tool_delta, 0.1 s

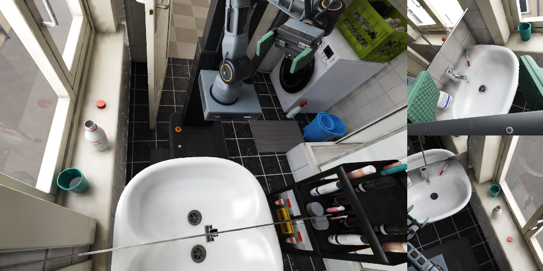R 249 268 400, -71 27 -65, -60 26 76, 94. Camera 811, 19 86 48, 98 -22 0

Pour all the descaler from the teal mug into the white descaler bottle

R489511538493500500500
